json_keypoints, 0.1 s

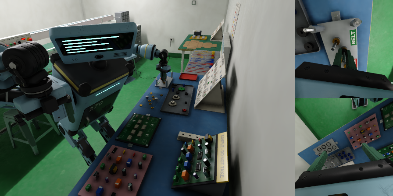R 378 -395 345, 0 0 -100, 0 100 0, 110. L 121 647 43, 0 0 -100, -100 9 0, 14. Base. Camera 843 -562 682, -51 69 -51, 81 58 -2
{"right": {"points": [378.2, -394.9, 465.0, 378.4, -460.0, 345.1, 378.4, -330.0, 345.0]}, "left": {"points": [120.7, 646.9, 162.6, 104.0, 648.2, 42.6, 137.4, 645.4, 42.6]}, "base": [0.0, 0.0, 0.000]}

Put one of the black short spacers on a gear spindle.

{"right": {"points": [378.2, -394.9, 465.1, 378.4, -459.9, 345.1, 378.4, -329.9, 345.0]}, "left": {"points": [120.6, 646.9, 162.6, 97.1, 648.8, 42.5, 144.5, 644.8, 42.6]}, "base": [-0.1, 0.1, 0.000]}
